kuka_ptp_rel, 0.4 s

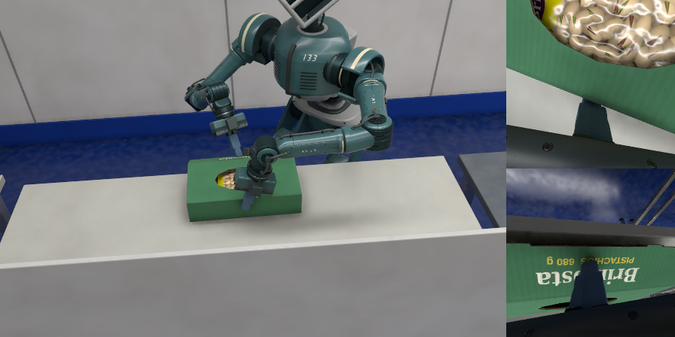R joints 44 25 -44 121 60 -87 0, 414 -2 65, 23 58 -78, -93 37 0, 0. L joints 95 40 -96 84 94 -70 90, 577 178 67, 22 -21 -95, -69 65 -31, 0. Torso joints 280. Base. Camera 1322 916 1123, -55 -52 -66, -66 75 -4

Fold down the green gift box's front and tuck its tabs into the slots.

R: PTP_REL {A1 -0.72, A2 -0.88, A3 -1.48, A4 -2.20, A5 -1.86, A6 1.84, A7 -1.33}
L: PTP_REL {A1 -0.09, A2 0.04, A3 -0.04, A4 0.34, A5 -0.15, A6 0.12, A7 0.32}
